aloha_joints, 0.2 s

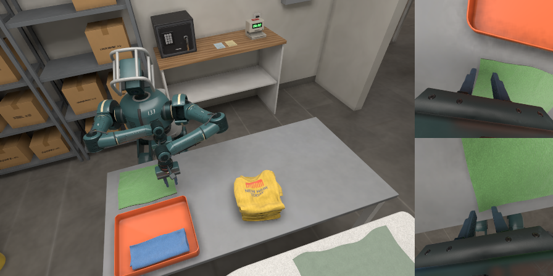R joints 102 -7 -90 106 -79 85 -83, 254 113 865, 0 0 -100, 27 -96 0, 34. L joints 108 42 -105 108 -81 83 79, 444 167 863, 5 1 -100, 27 -96 0, 34. Torso joints 255. Base. Camera 1164 435 1818, -73 -6 -68, 0 100 -9
[1.886, 0.735, -1.831, 1.885, -1.414, 1.447, 1.387, 0.31, 1.779, -0.122, -1.573, 1.844, -1.379, 1.488, -1.456, 0.31, 0.255, 0.000, 0.000, 0.000]

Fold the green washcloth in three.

[1.885, 0.739, -1.832, 1.894, -1.417, 1.446, 1.391, 0.31, 1.778, -0.134, -1.572, 1.844, -1.381, 1.484, -1.442, 0.31, 0.255, 0.000, 0.000, 0.000]
